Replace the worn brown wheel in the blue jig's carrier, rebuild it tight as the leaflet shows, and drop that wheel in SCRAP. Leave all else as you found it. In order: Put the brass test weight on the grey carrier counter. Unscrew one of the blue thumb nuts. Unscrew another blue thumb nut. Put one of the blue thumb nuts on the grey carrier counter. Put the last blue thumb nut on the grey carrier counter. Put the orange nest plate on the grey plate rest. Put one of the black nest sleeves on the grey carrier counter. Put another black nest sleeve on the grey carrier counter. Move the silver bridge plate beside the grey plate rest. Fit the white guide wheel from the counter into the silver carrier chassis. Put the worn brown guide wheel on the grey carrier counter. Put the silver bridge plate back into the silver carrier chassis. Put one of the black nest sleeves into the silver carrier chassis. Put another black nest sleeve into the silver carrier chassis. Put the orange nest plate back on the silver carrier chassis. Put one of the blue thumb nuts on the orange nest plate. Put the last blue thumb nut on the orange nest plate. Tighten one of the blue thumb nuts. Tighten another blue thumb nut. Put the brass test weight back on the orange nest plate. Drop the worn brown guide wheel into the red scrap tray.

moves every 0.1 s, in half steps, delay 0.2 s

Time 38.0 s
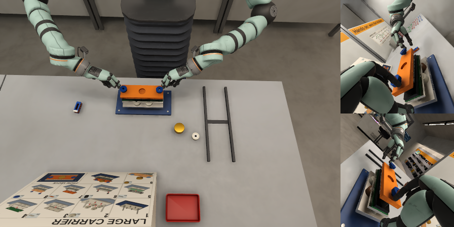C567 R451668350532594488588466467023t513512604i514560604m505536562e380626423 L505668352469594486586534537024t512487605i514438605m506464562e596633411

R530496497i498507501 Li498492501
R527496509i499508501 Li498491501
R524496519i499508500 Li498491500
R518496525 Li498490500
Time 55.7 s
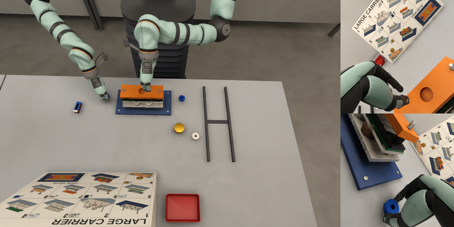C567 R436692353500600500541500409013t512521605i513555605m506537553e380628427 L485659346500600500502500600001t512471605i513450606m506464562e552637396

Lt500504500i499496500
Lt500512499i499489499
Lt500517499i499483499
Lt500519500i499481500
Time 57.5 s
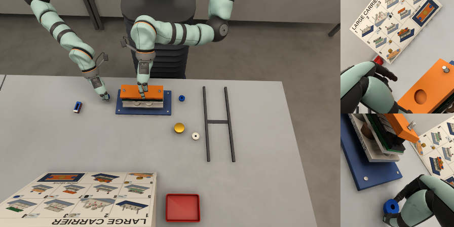C567 R437692353500600500541500409013t512521605i513555605m506537553e380628427 L481661346500600500502500600048t513503605i512419606m506463562e549637397

L499516504
L504506501
L504500501
hold
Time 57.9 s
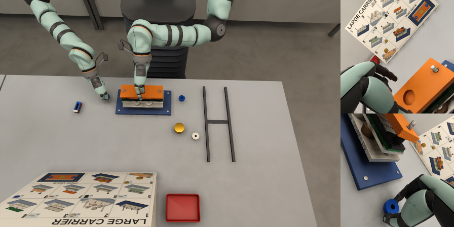C567 R437692353500600500541500409013t512521605i513555605m506537553e380628427 L479665347500600500502500600048t513503605i512419606m506463562e548637397

hold
L501508504t500498500i500502500
L501518504501500502500t500496501i500504501
L501520502t500499500i500501500
L501516502t500496500i500503500
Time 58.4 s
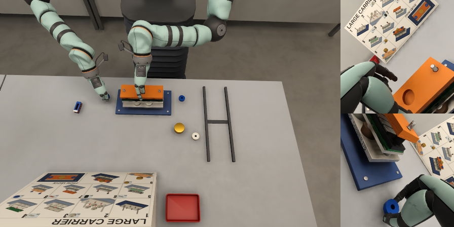C567 R437692353500600500541500409013t512521605i513555605m506537553e380628427 L479666347500600500502500600048t513502605i512420606m506463562e548637397

L501508502t501489501i501511501m500500498
Lt500501499i500499499m500500501
Lt500498500i500502500m499500500
Lt500506499i500493499m500500501
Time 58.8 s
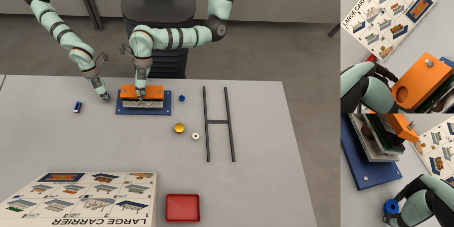C567 R437692353500600500541500409013t512521605i513555605m506537553e380628427 L479670347499600500502500600040t513497605i513425606m506463562e549638398

Lt500501499i500500499
Lt500498499i500502499
hold
Lt500495500i500506500
Lt500495500i500506500
Lt500495500i500506500
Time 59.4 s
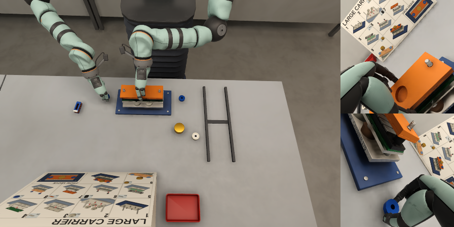C567 R437692353500600500541500409013t512521605i513555605m506537553e380628427 L479670347499600500502500600037t513495604i513427605m506463562e549638398

hold
Lt500488500i501512500m500500498
Lt501480498i502520498m500500497
Lt501479498i502521497
L501496502t502478497i502522496m500500497
L501488502t501478497m500500497
L501480502e500494494
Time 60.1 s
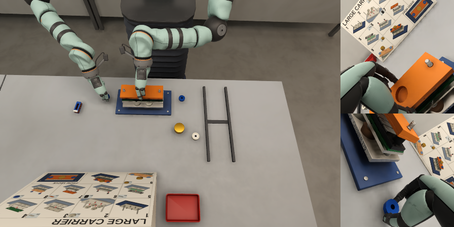C567 R437692353500600500541500409013t512521605i513555605m506537553e380628427 L479670347499600500502500600033t513493604i513430605m506463560e549638398

L501476502m500500497
L504474501
L504474501
L501474502i501521497m500500498
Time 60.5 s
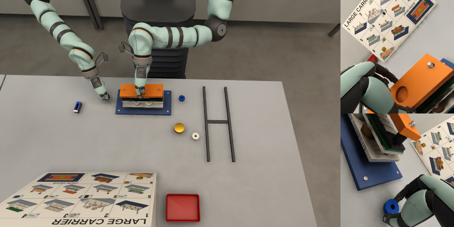C567 R437692353500600500541500409013t512521605i513555605m506537553e380628427 L478667347499600500502500600033t513493605i513430605m506463556e548637397

L506470502
L515468498
L542472490
L571478482m500499499e558494491
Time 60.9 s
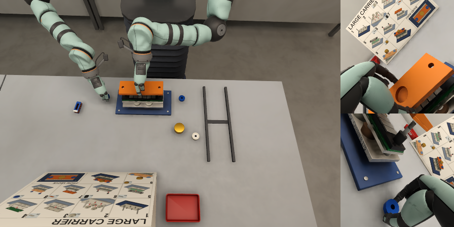C567 R437692353500600500541500409013t512521605i513555605m506537553e380628427 L479662347499600500502500600033t513493605i512430605m506463554e548637397

L595484476e586486488
L613488470e596486496
L618492469e595484507
L618494469e594482512
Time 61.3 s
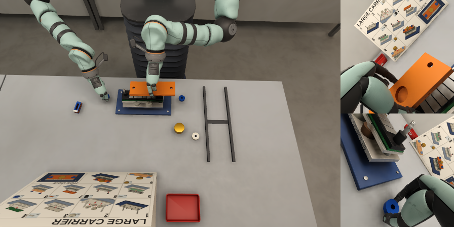C567 R436692353500600500541500409013t512521605i513555605m506537553e380628427 L493657343499600500502500600033t513493605i512430605m506463553e560636396

L616496469e589478517
L616500469e586476521
L616504469
L616512469
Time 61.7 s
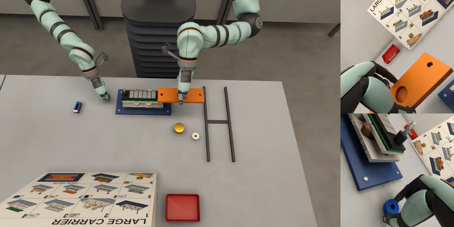C567 R437692353500600500541500409013t512521605i513555605m506537553e380628427 L519657336499600500502500600034t513493605i512430605m506462553e581632398

L613522470
L609536471
L595558476
L577578481
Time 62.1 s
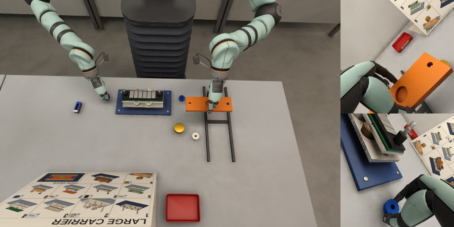C567 R437692353500600500541500409013t512521605i513555605m506537553e379628427 L545660328499600501502499600034t513493605i512430605m506462553e597626405

L549588488
L522588495
L504566501
L497544503
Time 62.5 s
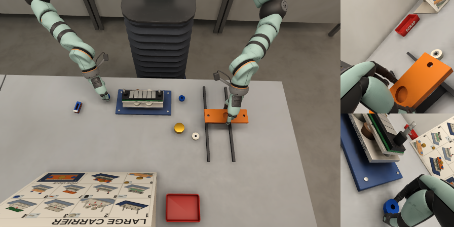C567 R437692353499600500541500409013t512521605i513555605m506537553e379628427 L562677323499600501502499600034t513492605i512430605m506462553e601627410

L497528503
L497518503
L497508503
hold
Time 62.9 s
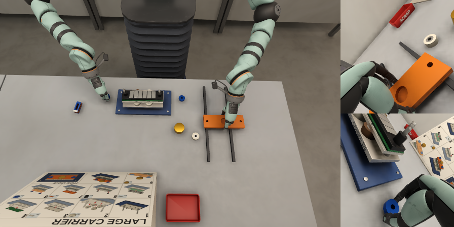C567 R437692353500600500541500409013t512521605i513555605m506537553e379628427 L563689323499600501502499600034t513492605i512430605m506462553e597631411

hold
Rt501508498i501492498 L499500502t500484498i502517498
Rt500503499i500497499 Lt500495500i501506500
Rt500499500i500501500 Lt500501500i500499500
Rt500499500i500501500 Lt500501500i500499500
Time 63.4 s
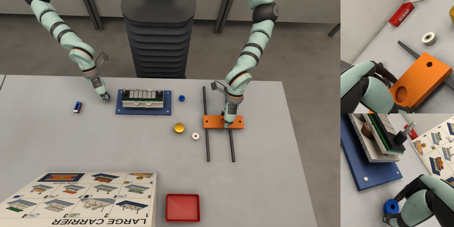C567 R437692353500600500541500409013t513521605i512556605m506537553e380628427 L563690323499600500502500600034t512493604i512430605m506462553e597632411

Rt500498500i500502500 Lt500501500i500498500
Rt500498500i500502500 Lt500502500i500498500
Rt500495500i500506500m500500502 Lt500505500i500495500m500500501
Rt500493500i500508500m500499505 Lt500508500i500492500m500501505
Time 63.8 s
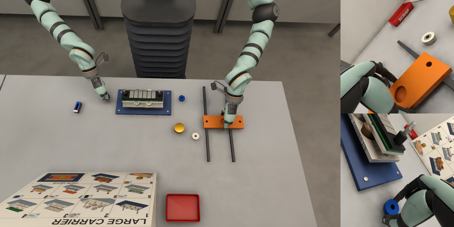C567 R437692353500600500541500409017t512518605i512558605m506537553e380628427 L563690323499600500502500600037t512495604i512427605m506462553e597632411

Rm500500506 Lm500502506
Rt500497500m500500505 Li501496500m500501506
Rm500500505 Lm500500505
hold
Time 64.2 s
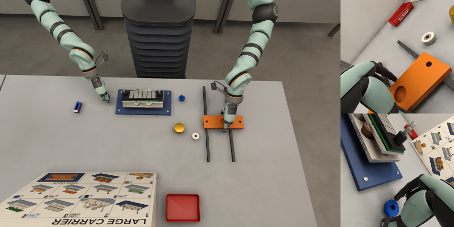C567 R437692353500600500541500409026t512512605i512565605m506537558e379628427 L563690323499600500502500600048t512502604i512420605m506464558e597632411

Rm500500503
Lt500499500m500500501
R499492502 L499492502
R501474502 L499472502
R501454502 L499448502500502500500
